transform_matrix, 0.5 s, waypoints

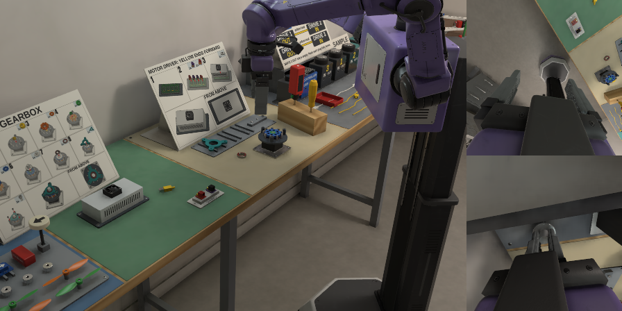R 396 -702 35, 0 0 -100, -75 66 0, 19. L 480 251 374, 0 0 -100, 0 -100 0, 94. Base. Camera 607 1484 895, -5 -88 -48, -100 4 2
right matrix: -0.658 -0.753 0.001 0.396 -0.753 0.658 0.001 -0.702 -0.001 0.000 -1.000 0.035; gripper: 0.019
left matrix: 1.000 0.000 0.000 0.480 0.000 -1.000 0.000 0.251 0.000 0.000 -1.000 0.374; gripper: 0.094
base: 0.000 0.000 0.000

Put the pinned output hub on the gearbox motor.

right matrix: -0.657 -0.754 0.002 0.395 -0.754 0.657 0.000 -0.702 -0.001 -0.002 -1.000 0.063; gripper: 0.000
